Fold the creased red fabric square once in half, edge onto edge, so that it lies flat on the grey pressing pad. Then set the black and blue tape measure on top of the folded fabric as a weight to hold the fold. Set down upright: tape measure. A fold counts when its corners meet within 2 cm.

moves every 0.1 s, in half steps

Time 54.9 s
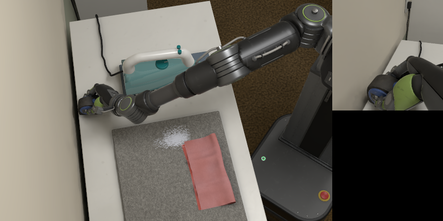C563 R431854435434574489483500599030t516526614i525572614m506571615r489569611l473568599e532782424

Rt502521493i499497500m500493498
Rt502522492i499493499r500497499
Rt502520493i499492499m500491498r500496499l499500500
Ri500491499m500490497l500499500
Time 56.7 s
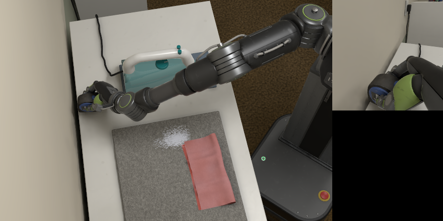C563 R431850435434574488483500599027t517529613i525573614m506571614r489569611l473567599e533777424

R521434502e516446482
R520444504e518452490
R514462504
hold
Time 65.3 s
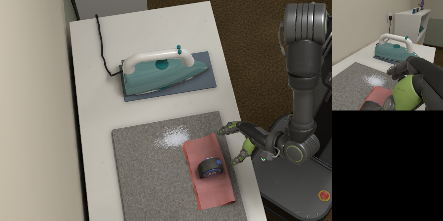C563 R534822386437574478466500594075t516504613i525594612m507597615r488597612l472594593e570733420

done
